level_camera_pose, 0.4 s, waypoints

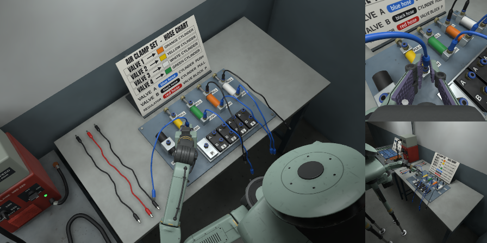R -42 1275 689, 2 62 79, 100 -1 -2, 13. Base. Camera 2236, -4 87 49, 100 5 0
R489819422502562579600499498013 B500500500

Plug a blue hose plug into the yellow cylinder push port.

R489820422502562579600500498000
